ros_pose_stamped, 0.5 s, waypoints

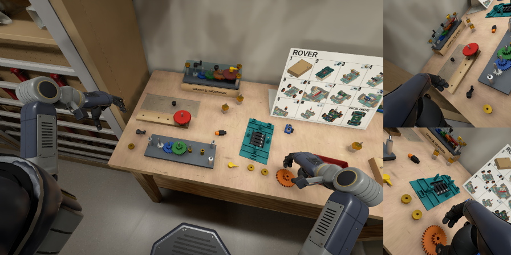R 408 -281 65, 0 0 -100, 97 26 0, 40, tips 15 19 125, 24 74 125, 6 75 125, -10 40 66, -21 39 60. L 439 387 163, 0 0 -100, -90 43 0, 90, tips 15 6 124, 24 -99 125, 7 -99 125, -10 -40 66, -21 -39 59. Base. Head 12 55. Camera 103 16 684, 56 12 -82, 21 -98 0
right_pose: {position: {x: 0.4084, y: -0.2814, z: 0.0655}, orientation: {x: 0.609, y: 0.793, z: 0.001, w: 0.000}}
right_gripper: {position: 0.0398}
right_thumb: {thumb_x: 0.0150, thumb_y: 0.0194, thumb_z: 0.1247}
right_index: {index_x: 0.0238, index_y: 0.0739, index_z: 0.1252}
right_middle: {middle_x: 0.0064, middle_y: 0.0746, middle_z: 0.1254}
right_ring: {ring_x: -0.0097, ring_y: 0.0402, ring_z: 0.0660}
right_little: {little_x: -0.0209, little_y: 0.0387, little_z: 0.0599}
left_pose: {position: {x: 0.4391, y: 0.3868, z: 0.1633}, orientation: {x: -0.536, y: 0.844, z: 0.001, w: 0.001}}
left_gripper: {position: 0.0899}
left_thumb: {thumb_x: 0.0151, thumb_y: 0.0056, thumb_z: 0.1243}
left_index: {index_x: 0.0239, index_y: -0.0991, index_z: 0.1253}
left_middle: {middle_x: 0.0068, middle_y: -0.0995, middle_z: 0.1250}
left_ring: {ring_x: -0.0101, ring_y: -0.0404, ring_z: 0.0662}
left_little: {little_x: -0.0214, little_y: -0.0387, little_z: 0.0595}
base: {forward: 0.0000, left: 0.0000, turn_left: 0.000}
head: {pan: 0.209, tilt: 0.961}

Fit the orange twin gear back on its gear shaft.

right_pose: {position: {x: 0.4089, y: -0.2881, z: 0.0326}, orientation: {x: 0.610, y: 0.793, z: 0.000, w: 0.001}}
right_gripper: {position: 0.0389}
right_index: {index_x: 0.0237, index_y: 0.0737, index_z: 0.1251}
right_middle: {middle_x: 0.0064, middle_y: 0.0745, middle_z: 0.1255}
right_little: {little_x: -0.0207, little_y: 0.0387, little_z: 0.0600}
left_pose: {position: {x: 0.4389, y: 0.3871, z: 0.1633}, orientation: {x: -0.536, y: 0.844, z: 0.001, w: 0.001}}
left_gripper: {position: 0.0907}
left_thumb: {thumb_x: 0.0152, thumb_y: 0.0052, thumb_z: 0.1243}
left_index: {index_x: 0.0238, index_y: -0.0997, index_z: 0.1254}
left_middle: {middle_x: 0.0067, middle_y: -0.0997, middle_z: 0.1250}
left_ring: {ring_x: -0.0102, ring_y: -0.0401, ring_z: 0.0659}
left_little: {little_x: -0.0218, little_y: -0.0395, little_z: 0.0587}
base: {forward: 0.0001, left: 0.0000, turn_left: 0.000}
head: {pan: 0.208, tilt: 0.959}
